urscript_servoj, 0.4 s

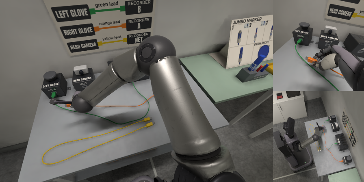R joints 121 8 42 103 47 39 -15, 556 86 76, 22 57 -79, 90 -42 -5, 5, tips 12 30 105, 20 48 106, 5 47 106, -8 36 47. Torso joints 681. Base. Head -26 50. Camera 120 -35 570, 58 -29 -76, -44 -90 0
servoj([2.1204, 0.1478, 0.7371, 1.8017, 0.8160, 0.6759, -0.2571])
rq_move(240)
set_thumb([0.012, 0.030, 0.105])
set_index([0.020, 0.048, 0.106])
set_middle([0.005, 0.047, 0.106])
set_ring([-0.008, 0.036, 0.047])
set_torso([0.681])
set_base([0.000, 0.000, 0.0000])
set_head([-0.4586, 0.8669])

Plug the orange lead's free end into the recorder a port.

servoj([2.1037, 0.3980, 0.7618, 1.8930, 0.8709, 0.6482, -0.0574])
rq_move(255)
set_thumb([0.013, 0.041, 0.101])
set_index([0.019, 0.042, 0.104])
set_middle([0.005, 0.042, 0.104])
set_ring([-0.008, 0.037, 0.047])
set_base([0.000, 0.000, 0.0001])
